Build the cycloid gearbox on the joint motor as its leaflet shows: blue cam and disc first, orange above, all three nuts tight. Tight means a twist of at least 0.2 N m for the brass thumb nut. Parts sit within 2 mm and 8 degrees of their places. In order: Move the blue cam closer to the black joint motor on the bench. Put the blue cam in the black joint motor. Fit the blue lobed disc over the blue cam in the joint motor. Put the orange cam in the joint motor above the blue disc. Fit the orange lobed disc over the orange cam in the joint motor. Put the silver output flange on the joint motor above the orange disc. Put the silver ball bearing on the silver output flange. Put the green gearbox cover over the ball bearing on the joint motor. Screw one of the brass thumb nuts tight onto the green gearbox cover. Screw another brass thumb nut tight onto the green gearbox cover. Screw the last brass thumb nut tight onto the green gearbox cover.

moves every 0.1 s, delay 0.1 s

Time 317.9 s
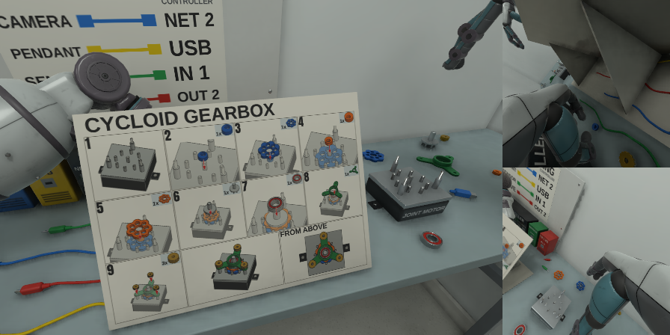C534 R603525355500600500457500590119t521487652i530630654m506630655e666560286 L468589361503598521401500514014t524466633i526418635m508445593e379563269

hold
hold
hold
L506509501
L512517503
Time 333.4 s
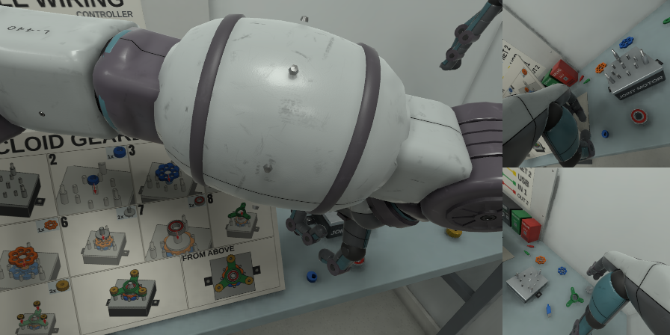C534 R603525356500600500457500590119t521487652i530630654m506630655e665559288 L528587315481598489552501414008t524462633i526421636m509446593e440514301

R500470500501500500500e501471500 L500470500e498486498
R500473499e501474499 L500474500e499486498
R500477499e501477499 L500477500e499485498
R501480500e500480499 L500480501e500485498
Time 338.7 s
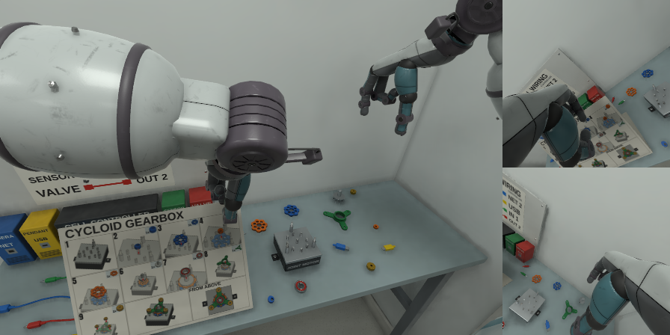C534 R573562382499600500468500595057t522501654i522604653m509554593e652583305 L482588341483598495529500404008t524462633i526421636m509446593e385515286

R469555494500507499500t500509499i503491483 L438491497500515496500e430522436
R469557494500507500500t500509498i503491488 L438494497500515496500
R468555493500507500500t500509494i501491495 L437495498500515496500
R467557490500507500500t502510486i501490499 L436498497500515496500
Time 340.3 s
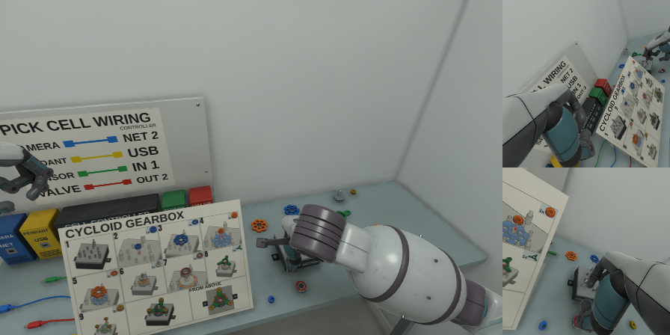C534 R528649352499600500509500600015t524534633i526582635m509554593e631629291 L391584339500600500459500409008t524462633i526421636m509446593e340541210

R495528482500504500500 L500500500
R496521487
R498514492
R499509494
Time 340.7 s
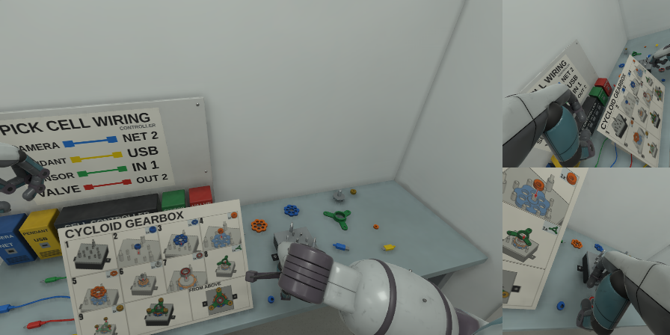C534 R526660345500600500514500599014t524534633i526582635m509554593e630633285 L391584339500600500459500409008t524462633i526421636m509446593e340541210

R500505497
hold
hold
hold
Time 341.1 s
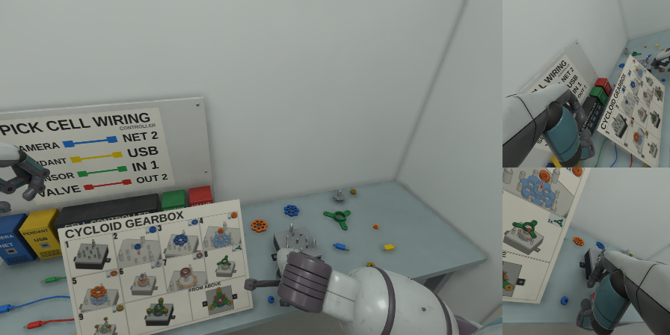C534 R526662344500600500514500599014t524534633i526582635m509554593e631633284 L391584339500600500459500409008t524462633i526421636m509446593e340541210

R493507499500498500500
R486515498500496500500
R482521497500495500500
R483521498500495500500
R488518498e496504499
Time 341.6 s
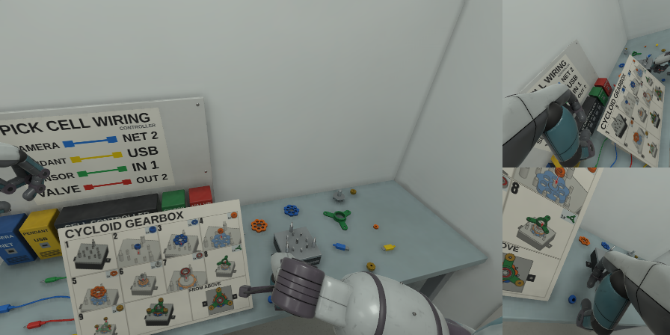C534 R520668343500600500509500600014t524534633i526583635m509554593e627637284 L391584339500600500459500409008t524462633i526421636m509446593e340541210

R495514499500498500500e500500499
R499510499
R501509498
R500505499
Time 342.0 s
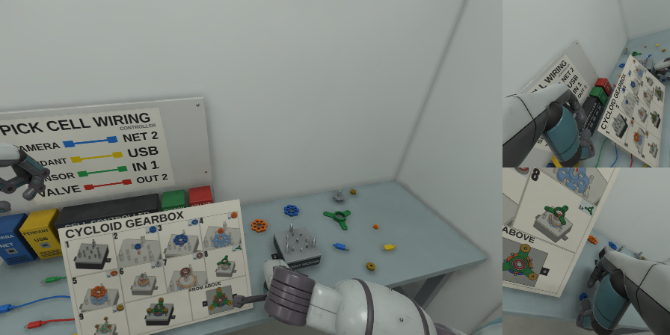C534 R518674343500600500506500600014t524534633i526583635m509554593e626638283 L391585339500600500459500409008t524462633i526421636m509446593e340541210

R499502500
R499501501
hold
R500500500
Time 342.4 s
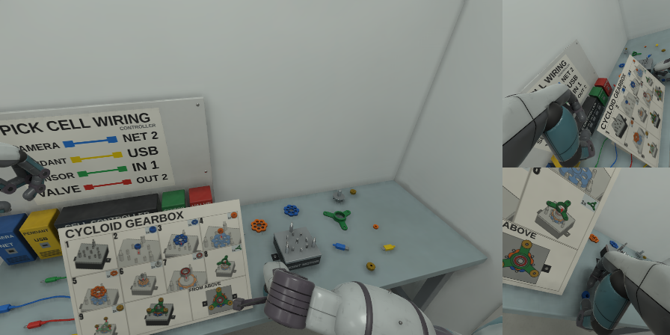C534 R518675343500600500506500600014t524534633i526583635m509554593e626638283 L391585339500600500459500409008t524462633i526421636m509446593e340541210

hold
Rt500502500i500498500
Rt500505500i501495500
hold
Ri501495500
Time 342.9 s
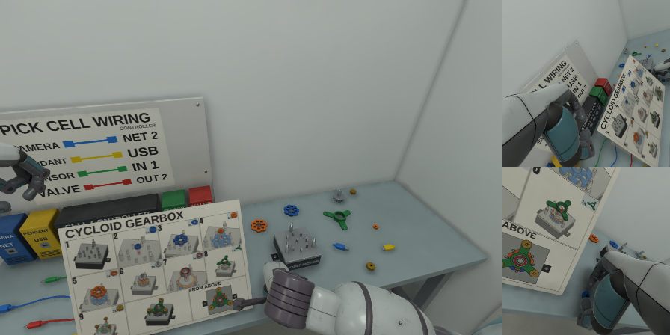C534 R518675343500600500506500600008t525538633i526579635m509554593e626638283 L391585339500600500459500409008t524462633i526421636m509446593e340541210

Ri500495500
Ri500495500
Rt499501500i500495500
Rt500503500i501495500
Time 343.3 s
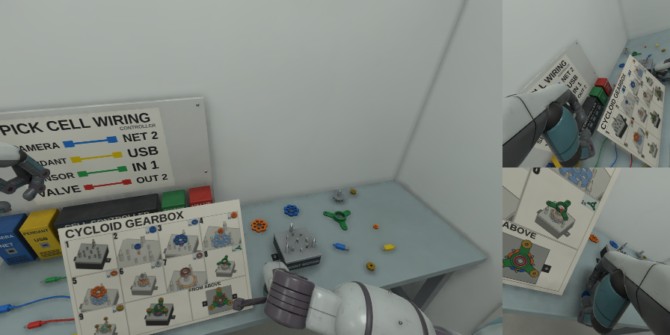C534 R518675343500600500506500600004t524539633i527573635m509554593e626638283 L391585339500600500459500409008t524462633i526421636m509446593e340541210

Rt500504500i501495500
Rt500500499i500499500
Rt500502498i500498498m500500499
Rt500504497i500496497m500500496
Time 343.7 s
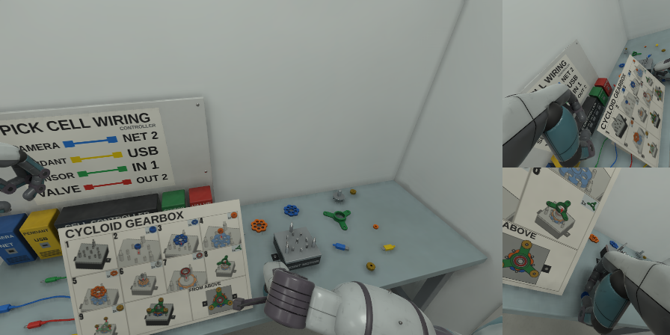C534 R518675343500600500506500600003t524540633i527571636m509554593e626638283 L391585339500600500459500409008t524462633i526421636m509446593e340541210

Rt501506498i501495497
Rm500500496
Rt501507498i501494498m500500496
Ri501494497m500500496
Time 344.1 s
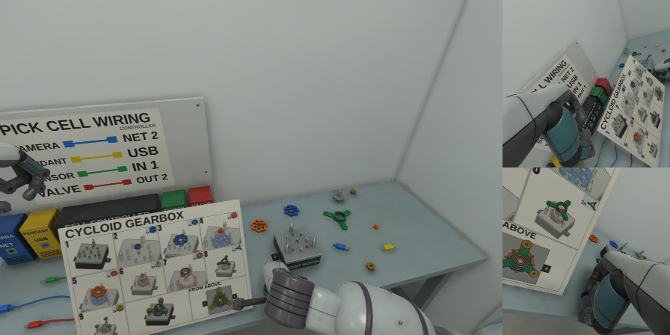C534 R518675343500600500506500600003t524540634i527571636m509555588e626638283 L391585339500600500459500409008t524462633i526421636m509446593e340541210

Rm500500496
R500499500t500508496i501493496m500500496
R500491500t501510495i502490495m500500496
R501482500500498500500t501511495m500500496
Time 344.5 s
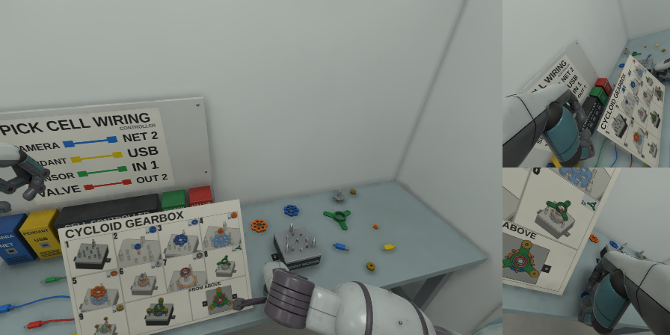C534 R518674342500600500506500600003t524540634i527571636m509555583e626638283 L391585339500600500459500409008t524462633i526421636m509446593e340541210

R501476501500491500500i502489495
R501476502500482500500m500501497
R503475506500474500500e535455521
R506474510500469500500
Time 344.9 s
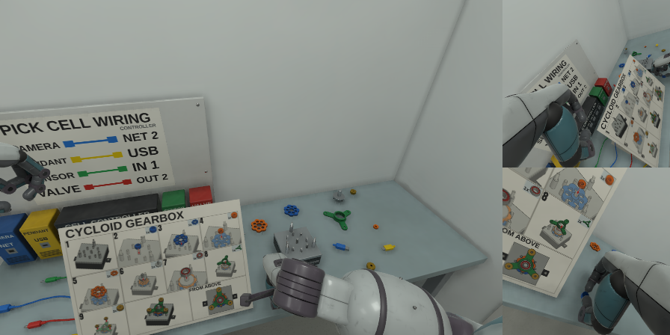C534 R518664343501600501484500599003t524540634i527571636m509555579e634628289 L391585339500600500459500409008t524462633i526421636m509446593e340541210

R508475516499467501500
R510478519499466501500
R512481522499466501500
R514482524499467501500
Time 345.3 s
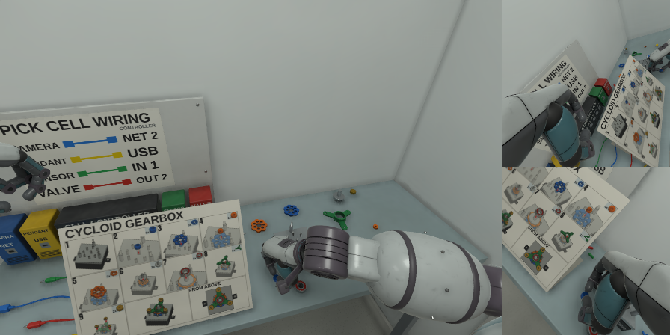C534 R522655350502600501441501580003t524540634i527571636m509556578e649601298 L391585339500600500459500409008t524462633i526421636m509446593e340541210

R514484526499468502500
R514487526499468502500
R514490526499469502500
R513492526499471501500
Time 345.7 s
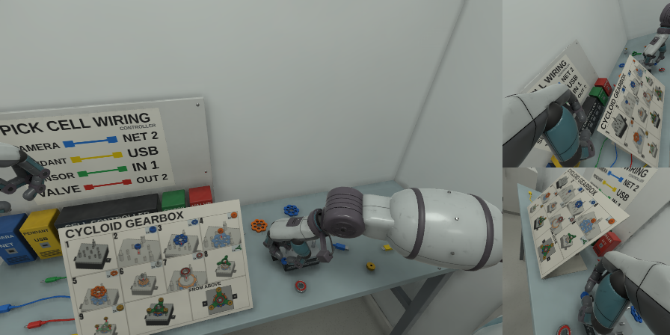C534 R528650360501600501411501546003t524540634i527571636m509556578e654580304 L391585339500600500459500409008t524462633i526421636m509446593e340541210

R513492526499471501500
R513492525499471501500
R514492526499470501500
R514494526499468500500
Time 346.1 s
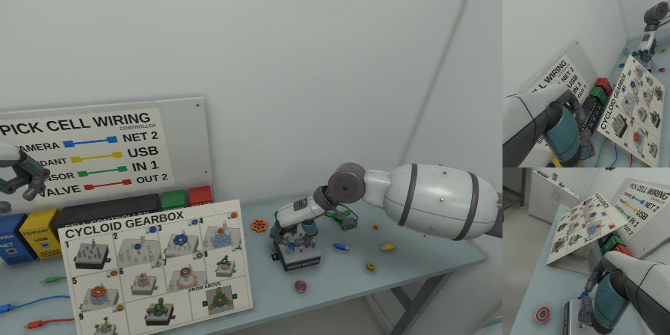C534 R533647370500600501400500507003t524540634i527571636m509556578e651581308 L391584339500600500459500409008t524462633i526421636m509446593e340541210

R514499526499467500500
R513505525499468500500
R510510521500472500500
R506514513500479499500
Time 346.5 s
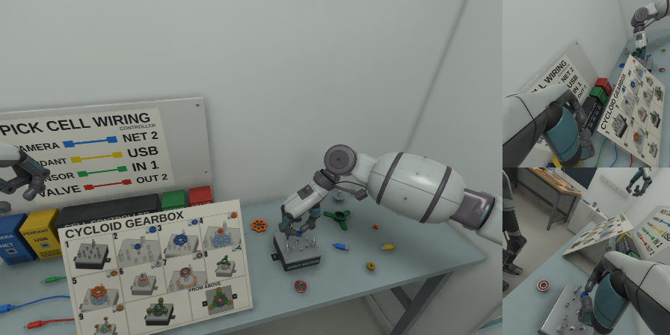C534 R538648380498600501407499464003t524540634i527571636m509556578e641593315 L391585339500600500459500409008t524462633i526421636m509446593e340541210

R504516506500486498500
R502515501
R501512500
R500510499
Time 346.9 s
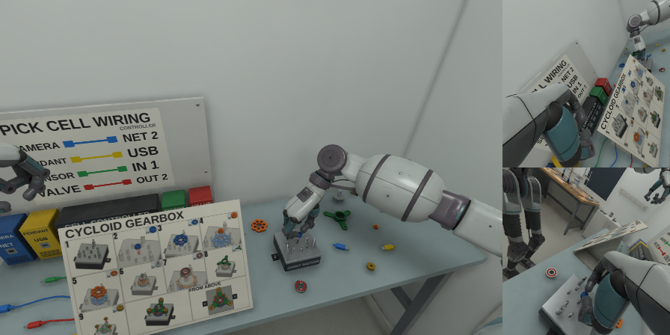C534 R539654381499600500412500453003t524540634i527571636m509556578e637597317 L391584339500600500459500409008t524462633i526421636m509446593e340541210

R501508499
hold
hold
hold
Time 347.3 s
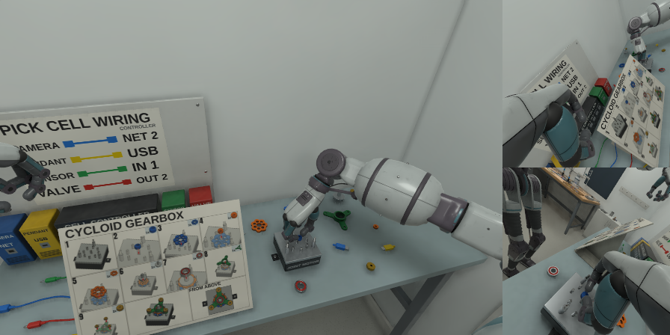C534 R539656381500600500412500453003t524540634i527571636m509556578e637598317 L391585339500600500459500409008t524462633i526421636m509446593e340541210

R499500501
R498501502
R498502502
R498502501i502489493
hold
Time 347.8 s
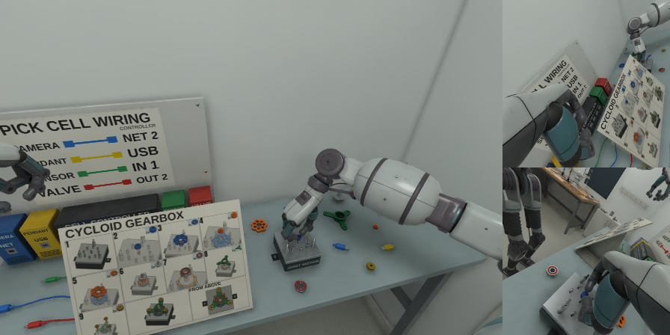C534 R539656382500600500412500453003t524540634i527571636m509556578e636599317 L391585339500600500459500409008t524462633i526421636m509446593e340541210

hold
hold
R500500501
R501501501499499500500
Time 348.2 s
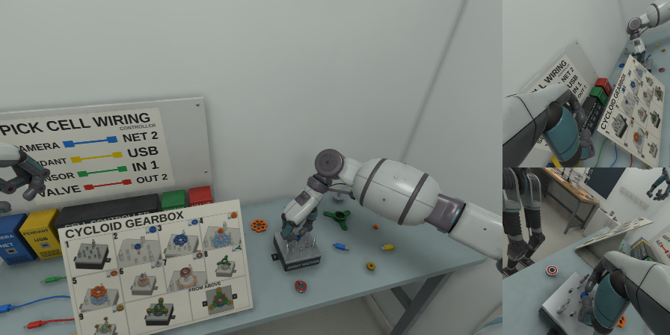C534 R538656382500600500412500453003t524540634i527571636m509556578e636599317 L391584339500600500459500409008t524462633i526421636m509446593e340541210

R500502501
R500503500
R500503500
R500503499
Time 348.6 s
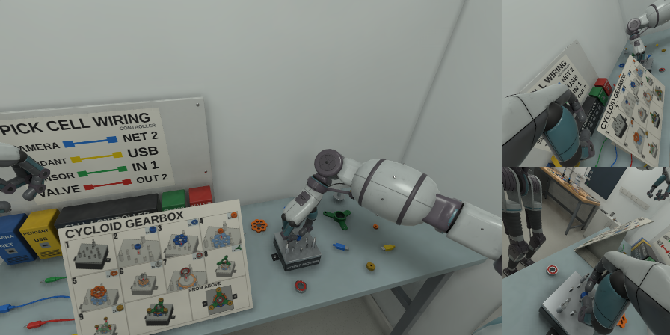C534 R539657382500600500412500452003t524540634i527571636m509556578e635599317 L391585339500600500459500409008t524462633i526421636m509446593e340541210

R500503499
R500504499
R500504500
R500505500
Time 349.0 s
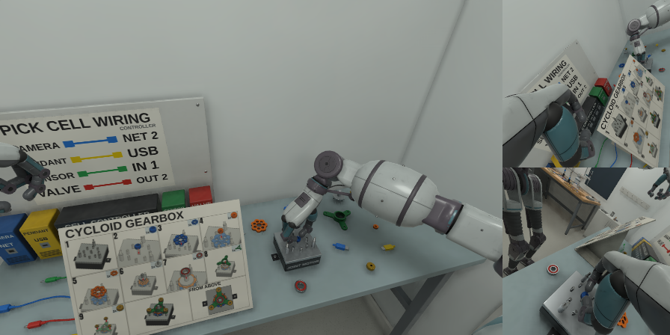C534 R539658382500600500412500452003t524540634i527571636m509556578e635600317 L391584339500600500459500409008t524462633i526421636m509446593e340541210

R500505500
R501506499
R501505499
R501503500
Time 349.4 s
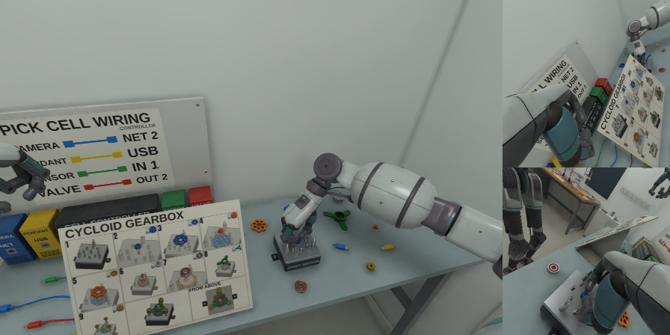C534 R539660381500600499412500452003t524540634i527571636m509556578e635601317 L391585339500600500459500409008t524462633i526421636m509446593e340541210

hold
hold
hold
Rt500506498i501494497
Rt500499500i500499500
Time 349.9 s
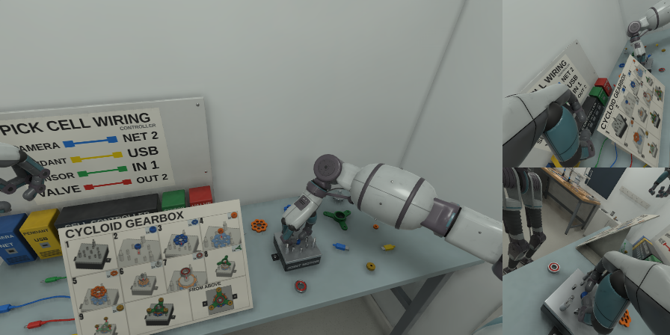C534 R539661382500600499412500453003t524540634i527571636m509556578e635601317 L391585339500600500459500409008t524462633i526421636m509446593e340541210

Ri500501500
Rt500499500
Rt500498500i500502500
Rt500498500i500502500
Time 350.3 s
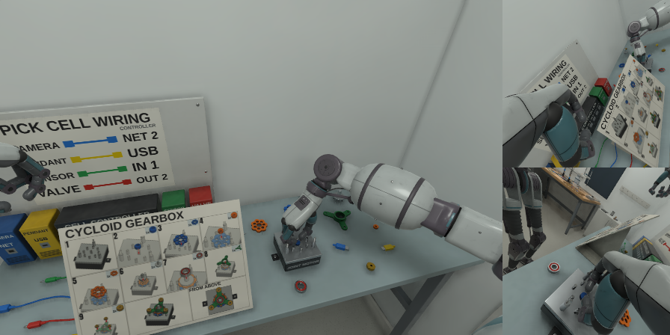C534 R539661382500600499412500453004t524539634i527572636m509556578e634601317 L391585339500600500459500409008t524462633i526421636m509446593e340541210

Rt500495500i499506500m500500501
R500500499t500497499i499509499m500499507
Rt500499500i499509499m500498509
Rt500502500m500498509
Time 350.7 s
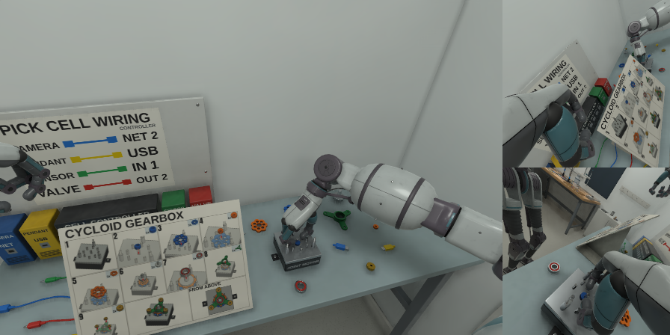C534 R539661382500600499412500453011t524535633i526579635m509554584e635601317 L391585339500600500459500409008t524462633i526421636m509446593e340541210

Rt500502500m500500507
Rm500501505
R500499499
R500497499m500500502
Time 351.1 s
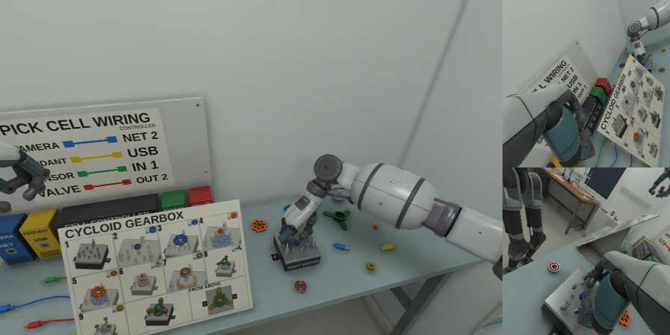C534 R539661382500600499412500453010t524537633i526581635m509554592e635601317 L391585339500600500459500409008t524462633i526421636m509446593e340541210

R499493499i500500501
R499489500
R499482500i500498500
R500475500
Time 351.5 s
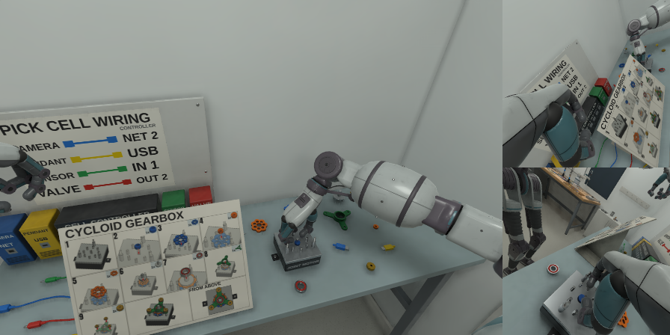C534 R539657382500600500412500452010t524537633i526581636m509554593e635599317 L391584339500600500459500409008t524462633i526421636m509446593e340541210

R500475500i500498500
R500482500
R499491500
Ri500499500
